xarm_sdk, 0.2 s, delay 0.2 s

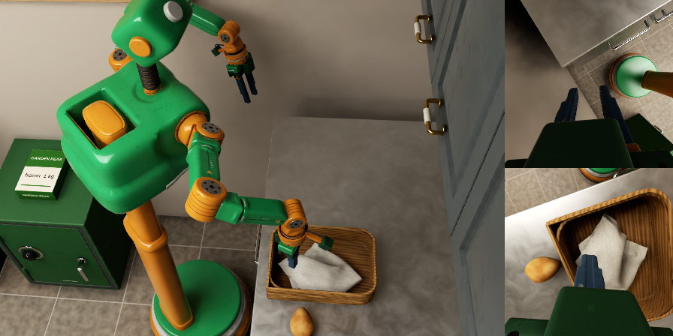R 106 -454 115, 1 1 -100, 93 37 1, 0. L 387 62 131, 7 -24 -97, -94 -33 1, 30. Camera -345 -962 1394, 35 50 -79, 78 -63 -6
right.set_servo_cartesian([106.3, -454.2, 114.9, 179.3, -0.2, 112.0])
right.set_gripper_position(0)
left.set_servo_cartesian([387.0, 62.4, 130.7, 179.5, -14.4, -70.4])
left.set_gripper_position(315)

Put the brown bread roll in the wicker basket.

right.set_servo_cartesian([86.0, -485.2, 110.2, 179.2, -0.5, 95.6])
right.set_gripper_position(672)
left.set_servo_cartesian([386.9, 61.8, 130.8, 179.5, -14.4, -70.4])
